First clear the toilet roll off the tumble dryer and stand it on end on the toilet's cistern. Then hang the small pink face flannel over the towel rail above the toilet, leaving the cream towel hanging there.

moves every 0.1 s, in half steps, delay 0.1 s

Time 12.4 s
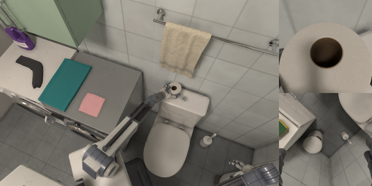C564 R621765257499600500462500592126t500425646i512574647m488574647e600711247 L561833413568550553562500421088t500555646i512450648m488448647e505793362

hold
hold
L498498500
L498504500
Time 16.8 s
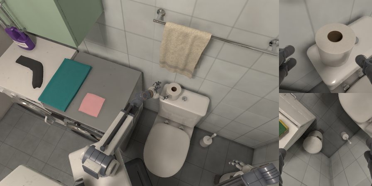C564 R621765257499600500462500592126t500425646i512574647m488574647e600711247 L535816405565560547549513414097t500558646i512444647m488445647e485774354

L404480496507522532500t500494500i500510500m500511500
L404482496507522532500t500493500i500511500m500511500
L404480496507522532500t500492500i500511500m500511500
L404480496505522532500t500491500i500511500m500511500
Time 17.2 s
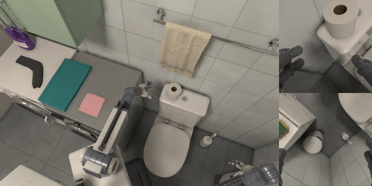C564 R621765257499600500462500592126t500425646i512574647m488574647e600711247 L514812404556572540530527409077t500551646i512457647m488458647e472765356

L404480496504520534500t500491500i500512500m500512500
L402482497504520534500t500492500i500512500m500511500
L396484496505522532500t500491499i500506499m500506499
L392488497501522531500t500489499i500505499m500504499
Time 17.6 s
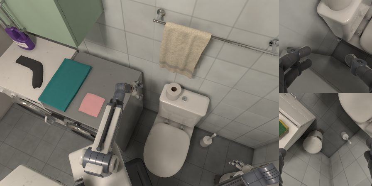C564 R621765257499600500462500592126t500425646i512574647m488574647e600711247 L490809403542584535505536407050t500539646i512471647m488472647e459756357

L390490497499520531500t500488500
L390494497497518528500t500494499i500507499m500507499
L388498496496516526500t500498500i500501500m500501500
L388502496492516525500t500495499i500503500m500503500
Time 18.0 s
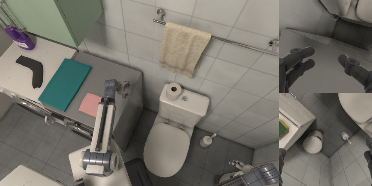C564 R621765257499600500462500592126t500425646i512574647m488574647e600711247 L466808402528592529486533407036t500529645i512476646m488476646e447752359

L390506497491514522500t500485497i500509498m500508498
L390510497489512520500t500498500i500501500m500501500
L390512497487510520500t500503501i500496501m500496501
L390514497486508517500
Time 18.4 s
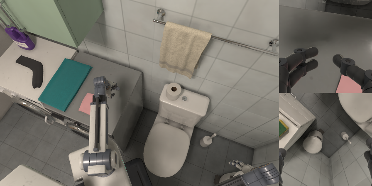C564 R621765257499600500462500592126t500425646i512574647m488574647e600711247 L445810401518596520474525407026t500522644i512479646m488479645e437751362

L389516499486506517500t500503501
L389518499484506517500
L392518497484506515500m500499500
L398518496487506513500
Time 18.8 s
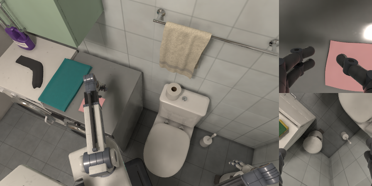C564 R621765257499600500462500592126t500425646i512574647m488574647e600711247 L422814400508599508467510406035t500527645i512474647m488475647e423752369

L419514495489504512500
L445508497491504510500
L472502497
hold
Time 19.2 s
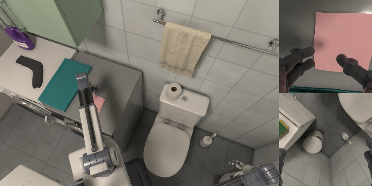C564 R621765257499600500462500592126t500425646i512574647m488574647e600711247 L406817399501600501463501407035t500527645i512474647m488474647e413755374

hold
hold
hold
hold
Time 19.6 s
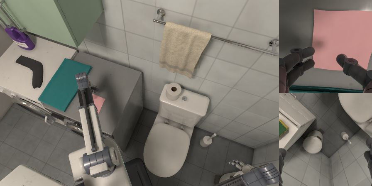C564 R621765257499600500462500592126t500425646i512574647m488574647e600711247 L406817399500600501463501407035t500527645i512474647m488474647e412755374

hold
L502498499
hold
hold
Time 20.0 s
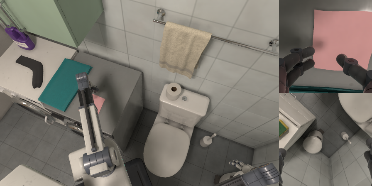C564 R621765257499600500462500592126t500425646i512574647m488574647e600711247 L406817399500600501463501407035t500527645i512474647m488474647e412755374

hold
L499518498
L499540498
L497556497498498500500
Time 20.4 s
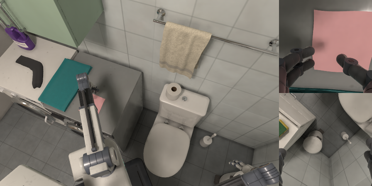C564 R621765257499600500462500592126t500425646i512574647m488574647e600711247 L406820399500600501463501407035t500527645i512474647m488474647e413756374

L497560497
L499554498
L499542496
L499524496
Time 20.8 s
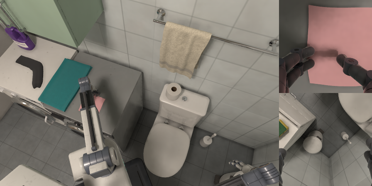C564 R621765257499600500462500592126t500425646i512574647m488574647e600711247 L406832399500600500464500407035t500527645i512474647m488474647e412766375

hold
hold
hold
L500500500
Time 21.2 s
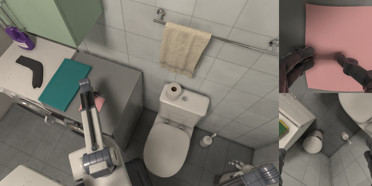C564 R621765257499600500462500592126t500425646i512574647m488574647e600711247 L406835398500600500464500407035t500527645i512474647m488474647e412769374

L500502500
hold
L499502498i500499500
L499504498t500501500
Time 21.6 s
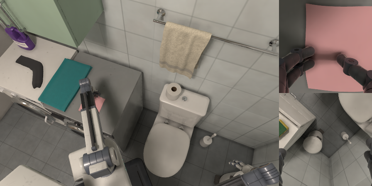C564 R621765257499600500462500592126t500425646i512574647m488574647e600711247 L406835399500600500464500407035t500527645i512475647m488474646e412769375

hold
hold
L500504500t500498500i500502500m500502500
Lt500492498i500505499m500506499
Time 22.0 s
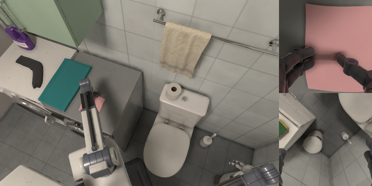C564 R621765257499600500462500592126t500425646i512574647m488574647e600711247 L406835399500600500464500407036t500527645i512474646m488474646e412769374

Lt500484495i500512497m500512497
L499506498t500479492i500516495m500516495
L499504498t500487496i500511497m500511497
Lt500497500i500504500m500504500
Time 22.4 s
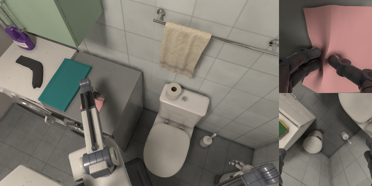C564 R621765257499600500462500592126t500425646i512574647m488574647e600711247 L406836399500600500464500407005t500509639i512487643m488487643e412770375

L500500498t500503503i500499502m500499502
L500502498t500504503i500498502m500498502
L500504498t500505503i500498502m500498502
Li500497502m500497502
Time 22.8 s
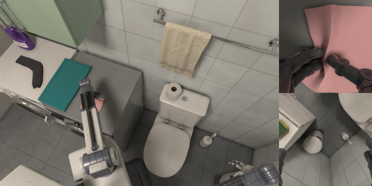C564 R621765257499600500462500592126t500425646i512574647m488574647e600711247 L406836399500600500464500407005t500511642i512488644m488488643e412770375

Lt500504502i500497502m500497502
Lt500505502i500496502m500496502
Lt500508502i500493502m500493502
L500506500t500509503i500492503m500491503
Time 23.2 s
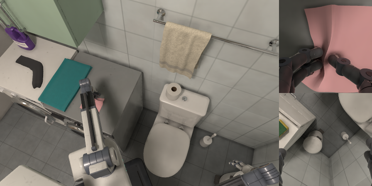C564 R621765257499600500462500592126t500425646i512574647m488574647e600711247 L406835398500600500464500407008t500513643i512488644m488488644e412770374

Lt500509503i500491503
L500506500t500508503i500491503m500491503
Lt500504502i500496502m500496502
L500506500t500502501
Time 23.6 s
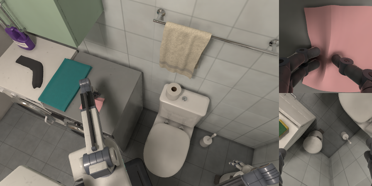C564 R621765257499600500462500592126t500425646i512574647m488574647e600711247 L406835398500600500464500407019t500519645i512483646m488483645e412769375

Lt500498499i500501500m500501500
L499506498t500494498i500504499m500504499
Lt500490497i500506498m500506498
L500504498t500485494i500512496m500511496
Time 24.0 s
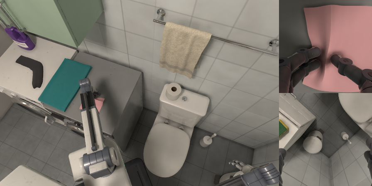C564 R621765257499600500462500592126t500425646i512574647m488574647e600711247 L406835398500600500464500407013t500515643i512485645m488485645e412769375

Lt500479489i500517493m500517493
L500502500t500480489i500516493m500517493
L498502500t500482491i500514495m500514495
L499504498t500484492i500513495m500512495
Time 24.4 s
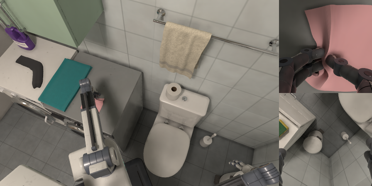C564 R621765257499600500462500592126t500425646i512574647m488574647e600711247 L406836399500600500464500407000t500508641i512491643m488492643e412770375

Lt500485493i500512496m500512496
Lt500487494i500511496m500510496
Lt500484492i500513495m500513495
L500506500t500481489i500516493m500516493
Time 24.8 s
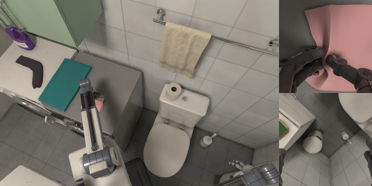C564 R621765257499600500462500592126t500425646i512574647m488574647e600711247 L406836398500600500464500407000t500508642i512491644m488491644e412770374

Lt500480488i500517492m500517492
Lt500479488i500518492m500517492
Lt500479487
L499504498
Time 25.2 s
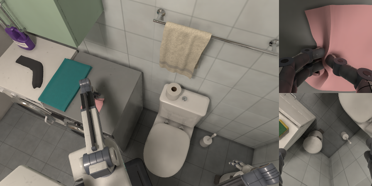C564 R621765257499600500462500592126t500425646i512574647m488574647e600711247 L406836399500600500464500407000t500508642i512492644m488492644e412770375

Lm500517492
hold
hold
L501480504500512500500
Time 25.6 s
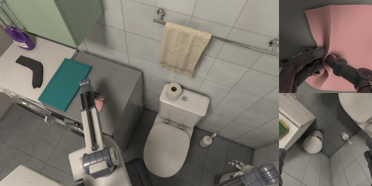C564 R621765257499600500462500592126t500425646i512574647m488574647e600711247 L406836398500600500464500407000t500508642i512492644m488492644e412770374

L504460511498524500500
L508432518500540500500t500478487m500517492
L511412521500550500500
L519402517501556502500i500518491
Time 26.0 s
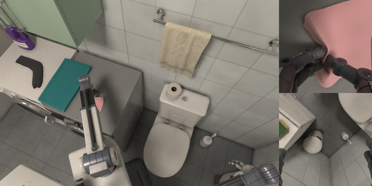C564 R621765257499600500462500592126t500425646i512574647m488574647e600711247 L407823402500600500441500419000t500507642i512492644m488493644e413759378

L528404513503556503500m500517492
L540412503507556504500
L550418497509556504500
L562426490513556507500
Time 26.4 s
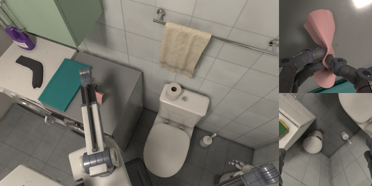C564 R621765257499600500462500592126t500425646i512574647m488574647e600711247 L414806404498600504416500446000t500507642i512492644m488493644e418748377

L569430487515556508500
L572434484515554508500
L573434486515554506500
L575434489515554506500
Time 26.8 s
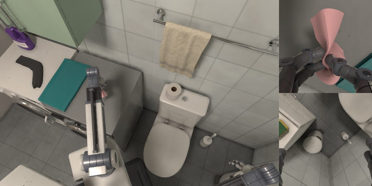C564 R621765257499600500462500592126t500425646i512574647m488574647e600711247 L431790401496598517401498489000t500507642i512492644m488494644e434734366

L576434491517554508500i500519491
L576436491517554508500
L577436489517554508500
L578434490517554508500
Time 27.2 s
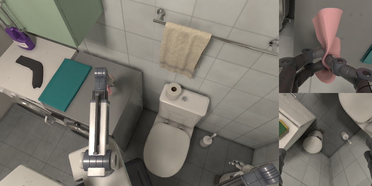C564 R621765257499600500462500592126t500425646i512574647m488574647e600711247 L445778400499596528403492523000t500507642i512492645m488494644e443727360

L579434488519554508500
L579434486518554510500
L580436484520552511500
L580434482520552511500
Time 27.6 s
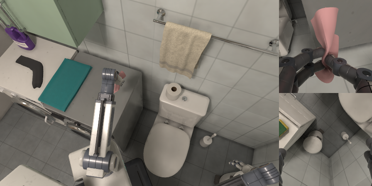C564 R621765257499600500462500592126t500425646i512574647m488574647e600711247 L463764398505592540420479557000t500507642i512492645m488494644e454719352

L579434480520552511500
L581434480522552511500
L581434478522552511500
L582432476522548511500
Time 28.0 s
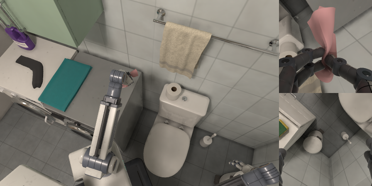C564 R621765257499600500462500592126t500425646i512574647m488574647e600711247 L480750395514585550449462577000t500507642i512491645m488494644e463711344

L582430476524544510500
L582430474525538508500
L582430474525534508500
L582430474525528506500
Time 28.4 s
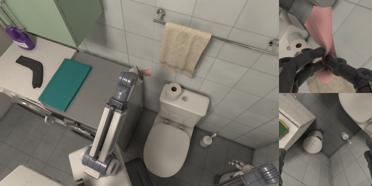C564 R621765257499600500462500592126t500425646i512574647m488574647e600711247 L501733389525576560480443580000t500507642i512491645m488494644e475701335

L583430472526524504500
L581430472526520502500
L580428474526516502500
L582428476527510500500
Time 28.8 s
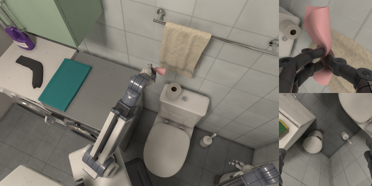C564 R621765257499600500462500592126t500425646i512574647m488574647e600711247 L519718384532565569494429570000t500507642i512492645m488494644e486695327

L582428476528506496500
L581428478528504494500
L582428482528504494500
L584428485528504496500
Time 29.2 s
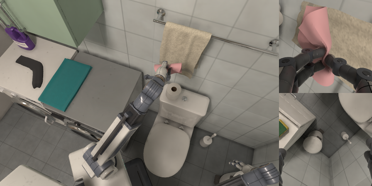C564 R621765257499600500462500592126t500425646i512574647m488574647e600711247 L537703380536549579494416555000t500507642i512492645m488494644e499689320

L583430487528504496500t500478487
L583430487528504494500
L585430487528504494500m500517491
L585430489528504496500
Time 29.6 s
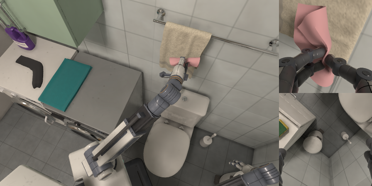C564 R621765257499600500462500592126t500425646i512574647m488574647e600711247 L556688378539532586493407537000t500507642i512492645m488493644e514684316

L585430489528502496500
L585432489528502494500
L584432491528504494500
L584430491528504496500
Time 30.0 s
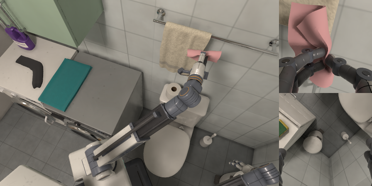C564 R621765257499600500462500592126t500425646i512574647m488574647e600711247 L572675376541516590491403521000t500507642i512492645m488493644e526681314

L584432493528504496500
L583438505528504496500
L579444521525504498500
L568458535520502501500
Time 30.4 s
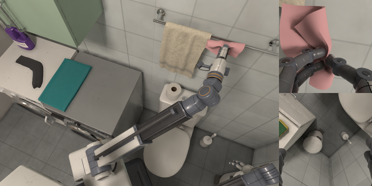C564 R621765257499600500462500592126t500425646i512574647m488574647e600711247 L593660377543496590489401500000t500507642i512492645m488493644e546676315

L553472543516502502500
L541484551514502503500
L536490556511502505500
L527494552507502504500
